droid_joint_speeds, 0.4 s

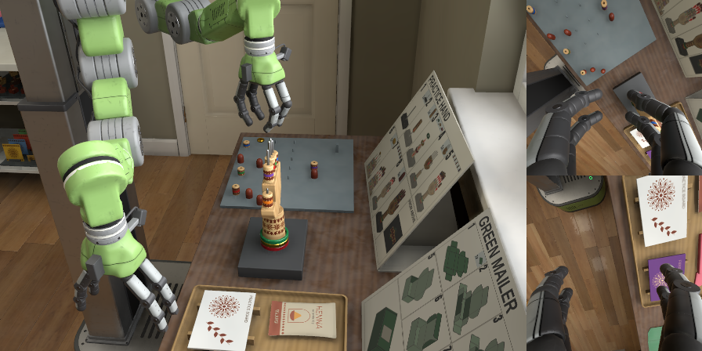R joints 72 -12 51 78 107 163 47, 201 -564 135, 0 1 -100, 98 -20 0, 126, tips 18 -74 147, 18 74 147, -18 74 147, -18 -74 147. L joints -48 -11 93 34 114 156 -53, 371 -126 251, 0 -1 -100, 82 -57 1, 34, tips 18 25 146, 18 -25 146, -18 -25 146, -18 25 147. Torso joints 686. Base. Camera 533 -1164 771, -14 84 -53, 99 13 -5

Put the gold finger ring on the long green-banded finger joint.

[0.00, -0.01, 0.03, -0.02, -0.02, 0.02, -0.02, 0.00, 0.000, 0.000, 0.000, 0.000, 0.000, 0.000, 0.000, 0.000, 0.000, 0.000, 0.000, 0.000, 0.33, -1.03, 0.10, 0.83, 0.21, -0.23, -0.84, 0.73, 0.000, 0.000, 0.000, 0.000, 0.000, 0.000, 0.000, 0.000, 0.000, 0.000, 0.000, 0.000, -0.006, 0.000, 0.000, 0.000]
